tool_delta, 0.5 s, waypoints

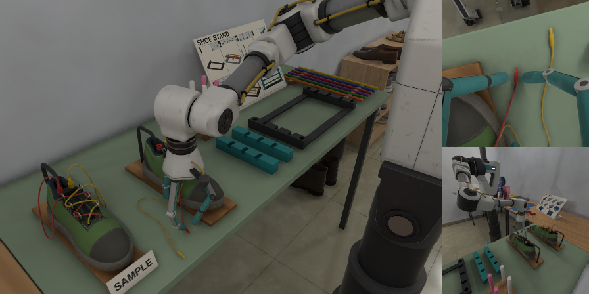R -76 587 592, 0 100 0, -100 0 -8, 77, tips 0 -16 200, 14 8 199, -89 51 195. Camera 1419, 0 54 84, 100 -1 0

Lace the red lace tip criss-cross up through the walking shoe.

R491505511500500504504t500499500i500500500m495503498
